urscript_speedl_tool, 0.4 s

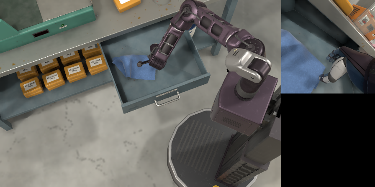R 8 1822 767, 0 100 -1, -2 1 100, 51, tips 13 8 104, 17 71 106, 4 71 105, -10 71 102, -23 74 92. Camera 2571, -3 95 31, 100 3 0

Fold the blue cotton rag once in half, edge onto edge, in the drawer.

speedl(in_tool([0.000, 0.003, 0.052, 0.00, 0.00, 0.14]), a=5)
rq_move(96)
set_thumb([0.000, 0.000, 0.000])
set_index([0.000, 0.000, 0.000])
set_middle([0.000, 0.000, 0.000])
set_ring([0.000, 0.000, 0.000])
set_little([0.000, 0.000, 0.000])
